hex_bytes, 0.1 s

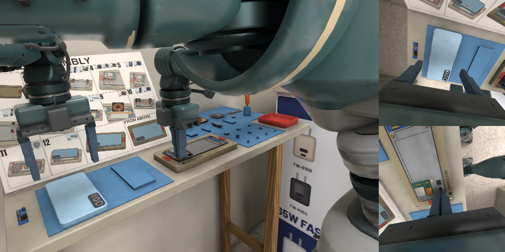R -37 238 530, 0 100 0, 61 0 -79, 3. L -244 197 414, 0 100 0, 80 0 61, 92. Base. Camera 271, -2 31 95, 100 6 0

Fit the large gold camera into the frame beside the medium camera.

7FA7FA7EC800800800D298008008008008008002AF800800800
